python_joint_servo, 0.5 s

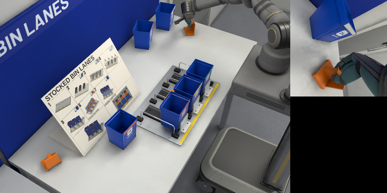R joints 46 80 55 70 -111 69 78, 565 -245 48, -27 -22 -94, 63 -78 0, 13, tips 13 25 104, 17 52 105, 3 50 106. Torso joints 594. Base. Camera -32 1212 1159, 35 -57 -74, -86 -52 -1
arm.servo_j([0.809, 1.392, 0.958, 1.222, -1.936, 1.206, 1.362])
arm.gripper.move(0.013)
arm.move_thumb(0.013, 0.025, 0.104)
arm.move_index(0.017, 0.052, 0.105)
arm.move_middle(0.003, 0.050, 0.106)
torso.move(0.594)
base.move(0.000, 0.000, 0.000)

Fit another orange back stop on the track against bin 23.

arm.servo_j([0.830, 1.325, 0.985, 1.262, -1.893, 1.234, 1.335])
arm.gripper.move(0.000)
arm.move_thumb(0.015, 0.042, 0.100)
arm.move_index(0.017, 0.043, 0.102)
arm.move_middle(0.003, 0.042, 0.103)
